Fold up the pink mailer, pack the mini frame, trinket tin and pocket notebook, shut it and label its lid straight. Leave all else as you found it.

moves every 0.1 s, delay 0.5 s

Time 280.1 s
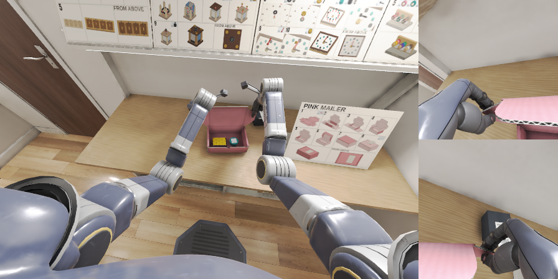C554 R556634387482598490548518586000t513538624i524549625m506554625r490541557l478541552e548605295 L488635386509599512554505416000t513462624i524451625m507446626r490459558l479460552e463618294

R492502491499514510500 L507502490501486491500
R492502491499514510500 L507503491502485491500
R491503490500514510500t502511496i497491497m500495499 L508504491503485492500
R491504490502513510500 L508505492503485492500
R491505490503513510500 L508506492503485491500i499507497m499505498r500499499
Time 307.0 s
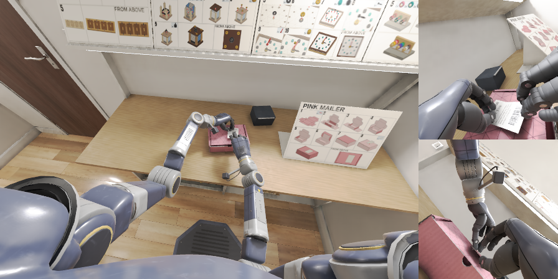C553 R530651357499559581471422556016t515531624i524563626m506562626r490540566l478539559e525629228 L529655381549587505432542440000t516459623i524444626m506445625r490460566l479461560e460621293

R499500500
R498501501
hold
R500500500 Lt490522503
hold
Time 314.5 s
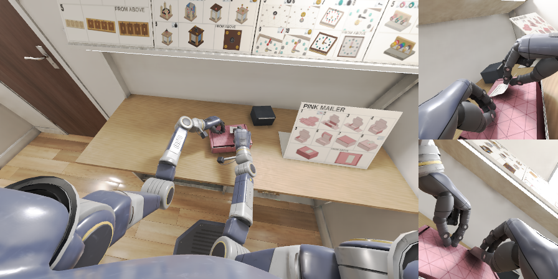C553 R533647369504562578503422562000t515540624i524551625m505550625r490543556l478542551e512623241 L515655377549587507434542437000t517457623i524444626m506445625r490460566l479461560e455626285

R501499501 Lt494514503
Lt493515503
Lt493515503
Lt493516503
R500497499501499500500 Lt493516503
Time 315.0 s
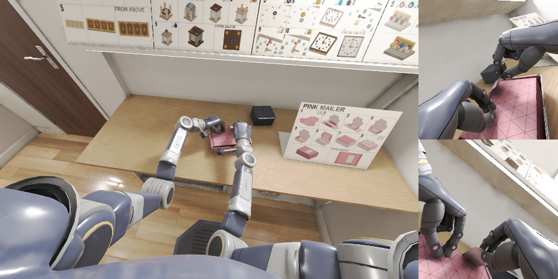C553 R534643373505567574504426567000t515541624i524551625m506551626r490543556l478542551e510621245 L516655377549587507434542437000t517458623i524444626m506444625r490460566l479461560e455626285

R500494499503498500500 Lt493517503
R501492499504497500500 Lt492518503
R501492498504497500500
R500493497504496500500 Lt492519503
R499494496504495500500
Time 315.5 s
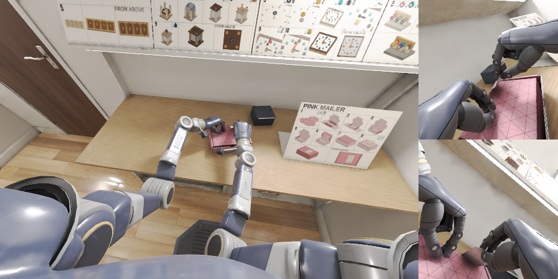C553 R534642373504567575503425566000t515541624i524551625m506551626r490543556l478542551e510622244 L516655377549587507434542437000t516459623i524444626m506444625r490460566l479461560e455626285

R500497497502497500500 Lt492519503
Lt492520503
hold
hold
Lt492520503
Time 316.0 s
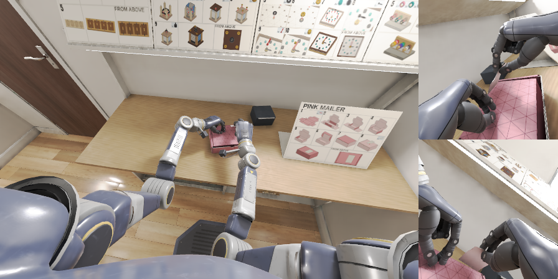C553 R533638372499561579499421561000t515541624i524551625m506551626r490543556l478542551e515625242 L516655377549587507434542437000t516459624i524444626m506444625r490460566l479461560e455626285

hold
R500500501
hold
Lt493520502
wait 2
R495505501500494500500
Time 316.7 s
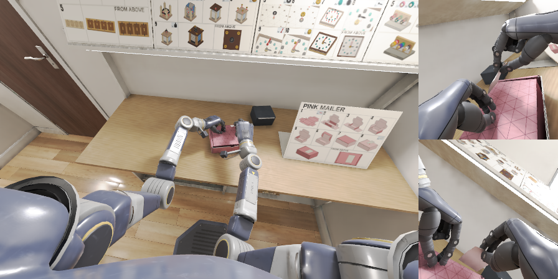C553 R533638372498560580499420560000t515541624i524551625m506551626r490543556l478542551e515625242 L516655377549587507434542437001t515460624i524444626m506444625r490460566l479461560e455626285

R491510501500490500500
R495512499500493500500
R499511497
R502510495 Lt493520503
R500509493501500500500
R500509492
R501510492502500500500t502515494i497491496m500492495
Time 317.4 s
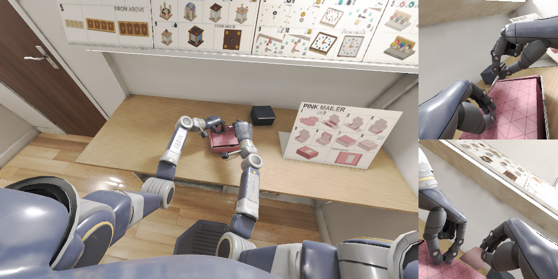C553 R531641372491561579493420560000t515541624i524551625m506551626r490543556l478542551e518627243 L516655377549587507434542437002t515461623i524444626m506444625r490460566l479461560e455626285

R500511493
R500511494501500501500
R500511495
R500510496t501517493
R499506498
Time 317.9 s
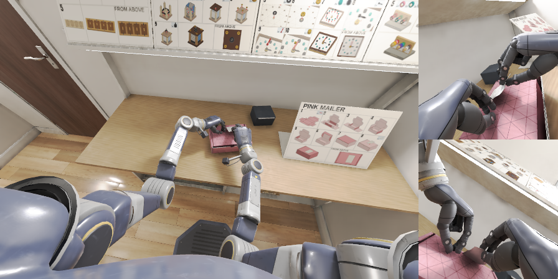C553 R531647368490559580493419558000t515541624i524551625m506551625r490543556l478542551e519627240 L516655377549587507434542437002t515461623i524444626m506444625r490460566l479461560e455626285

R500502499t502517493m498492496
hold
R500500500t502518493i497491496 Lt493519504
Rt503523490i497488495m498489494 L499507498t493520503i500499499m500499500
Rt505534481i495482491m498483489 L501499499t493520503
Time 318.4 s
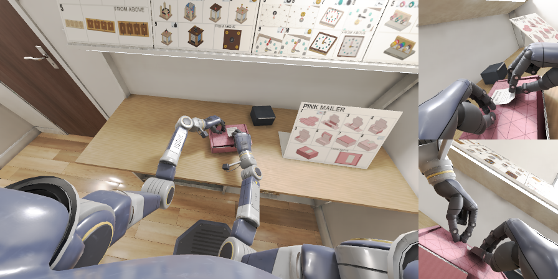C553 R531652366490558581493418558000t515540624i524551625m508551625r490543556l478542551e518627240 L516655377549587507434542437002t515461623i524444626m506444625r490460566l479461560e455626285

Rt506538477i495480489m498480487 L505490501499500502500t494524503i500496500m500496501
Rt506539476 L513486503500504508500t495522501i500496500m500496500
R500499499501500499500i493480489 L521486505500509516500t499513500i500497500
Rt506538477 L526490507501512523500t503499499i500494500m500494500
L528496507501514526500t505487498i500497500m500497500
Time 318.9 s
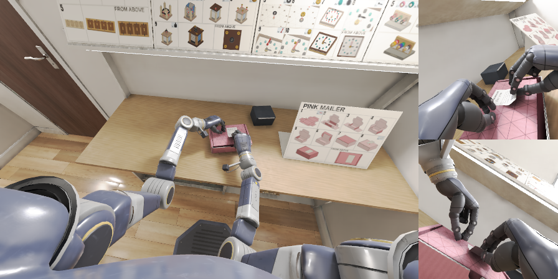C553 R531652366490558581493419558000t515541624i524551625m505550625r490543556l478542551e518627240 L516654377549587507434542437003t515462625i524444625m506444625r490460566l479461560e455626285

L526501505501513524500t505491498i500493500m500493500
L520505503501510519500
L511511501501506511500
L503514499
L500514498
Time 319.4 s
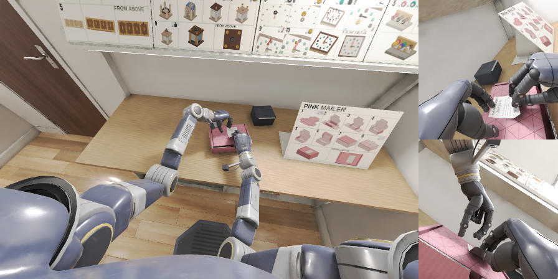C554 R532652366490558581493418557000t515542623i524550625m507550625r490543556l478542551e518626239 L525649379524597501417521448030t511482626i524437625m506437625r490460566l479461560e461614300

Rt504530484i495484492m498485491 L499512498
Rt501511496i498495498m499495497 L499510497
R500500499t500499500i501501500m500501500 Lt499499500
Rt500498500i501502500m501502500 L499510498
Rt500497500i500503500m500503500 Lm500499501
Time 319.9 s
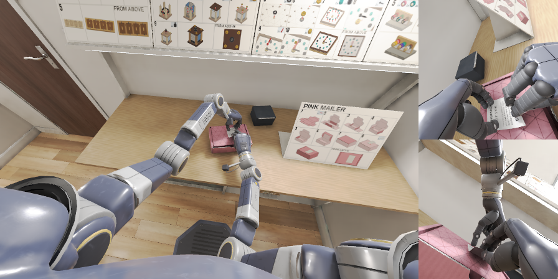C554 R531652365490558581493418557000t515542623i524550625m507550625r490543556l478542551e517626239 L531655380500600501408500460028t515475625i524432625m506432625r490460566l479461560e467606306

Rt500496500i500504500m500504500 Lt500498500
Rt500492500i500508500m500509500r500498503l501498502
Rt500492500l500499503
Rt500493500i500505500r500498507l500498505 Lt499497500
Rt500496500r500500504l500499503
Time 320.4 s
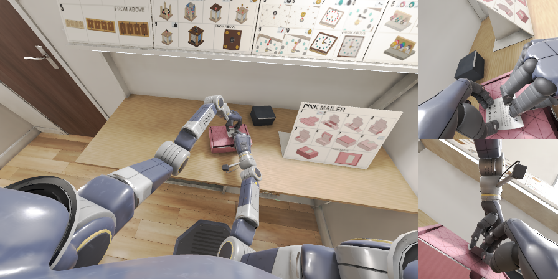C553 R531653366490557581493418557000t515539624i524553625m507552625r490543556l478542551e517627240 L531655381500600501409501460029t515476624i524432625m506432625r490460566l479461560e468605307

R501500499t500497500r500500503
R501500495r500500502l500500502 Lm501498501
R502500491t500501500i500501500m500501500r500499503l501499503 Lt499496499
R503499489t500501500r500500502
R503498487t500501500r500500502 Lt499498500m500497502
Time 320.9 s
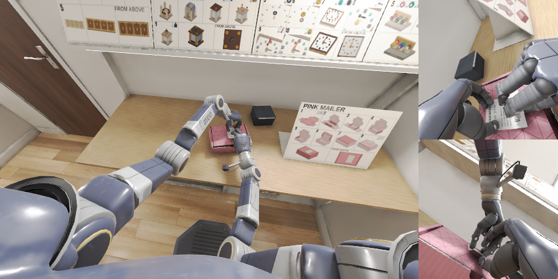C553 R531652366490557581493418557018t515528624i524561625m507561625r490541561l478540555e518627240 L531655381500600501409501460029t515476624i524432625m506432625r490460566l479461560e468605307

R503496483498500500500t500501500l500500501e501500484
R504493481496500500500t500502500e498498482 Lt497499501m499496502
R503494487 Lt496500501i500499501
Lt495501500
R500501501 Lt495503500
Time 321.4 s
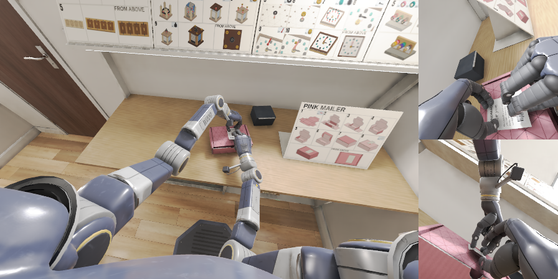C553 R532653363490557581493418557018t515529624i524562625m507562625r490540565l479539559e518627236 L532655381501600501408501460026t516473624i524433625m507433625r490460566l479461560e468606306

hold
R502499498499500500500t500496500i499504500m499504500 L497509499t495503500m500496501
R513492489498499500500t500495500i499505500m499505500e496498496 L497501498t495503500
R525485479497497500500e488494499 L498493496t495504500
R533484477496496499500t500490500i500510500m500510500e487493507 L501491488500499500500t499502500m500497501
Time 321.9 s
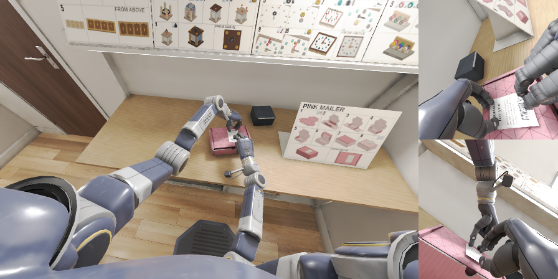C553 R533651358490560579493420560017t515531625i524563625m507563625r490540566l479539560e517626232 L532655382501600501409501460025t517472624i523432626m506432625r490460566l479461560e468606307

R537486479496497499500t500497500i500503500m500503500e492496517 L503493479500498500500t502500500m500501499
R538488483496497500500t500490500i500509500m500509500e501501522 L503500478t503499500m500503499
R538491488497497500500t500497500i500503500m500503500e516509518 L502506483
R538493491497497499500t500490500i500510500m500510500e529515509 L501512491
R538493491498496499500t500498500i500502500m500502500 L500514496
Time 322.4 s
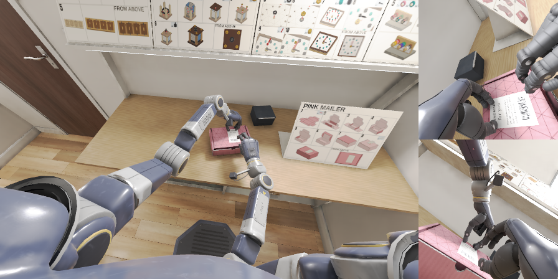C554 R542646349488564576490423563030t515524625i523569625m506570625r490540566l479539560e513624231 L531653378501600501409501459031t512476624i524431626m506428626r490460566l479461560e467608304

R539492490498497500500t500490500i500509500m500509500 L499510498i500499500
R536494491498497500500t500484500i500515500m500515500 L499509497
R521497495499498500500t500477499i500522500m500523500 L499502493
R507499498t500481498m500519500 L499495486
Ri500508499 L500494480i501499500m501499501
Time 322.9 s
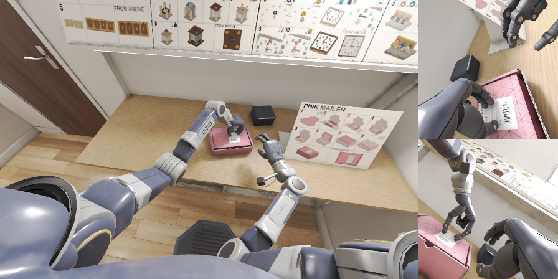C554 R562641344485568572486427567050t515515625i523580625m506580625r490540566l479539560e523629238 L533655372501600501409501458028t515475624i523433626m506432625r490460566l479461560e465614299

Ri500504499 L501498477
L501509483
L500515494m500500499
L499512499i500501500
hold
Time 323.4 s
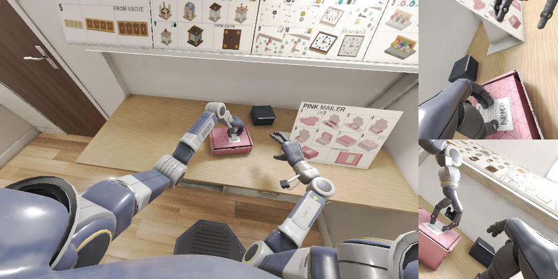C554 R574640340482570569483428568096t515489623i524603625m506604626r490540566l479539560e535633236 L532654368500600501409501458029t515475624i523431626m506432625r490460566l479461560e463617296

Li499501500
Lt501493499i499503500m499503500r500500499l500500499
L498508498t501490498i499505499m499504499r500500498l500500498
L497493497500498501500t501492499i499503500m500502500
L493476495501496500500t500503501i500498500m500496501r500499500l500500501
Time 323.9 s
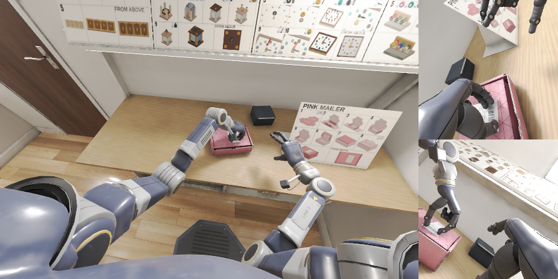C553 R574639341483570570483428567096t515488623i523605625m506606626r490540566l479539560e535633237 L534656364501600502409502458029t515476624i524432625m507432625r490460566l479461560e463619295

L481470489505488497500t500514501i500489500m500489501r500500502
L467477479507479496500t500506501i501496500m500496501
L460483473509474496500t500509500i500493500m500493500
L456485473510472496500t500502500i500497500
L455486472510471495500t500510500i500491500m500491500
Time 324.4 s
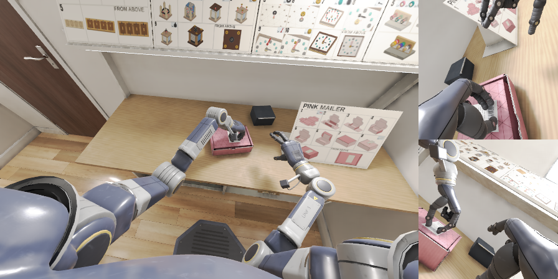C554 R574640341483570570483428568096t515488623i523605625m506606626r490540566l479539560e535633236 L533653362500600501410501456019t515469623i523435625m506435624r490460564l479461558e462620293

L455485471510470495500t500505500i500496500m500495500
L457484470510470495500t500509500i500493500m500494500
L458484470511471496500t500504500i500499500m500497500
L458485469511471496500t500508500i500492500m500493500
L458486469510471495500t500514500i500485500m500486500
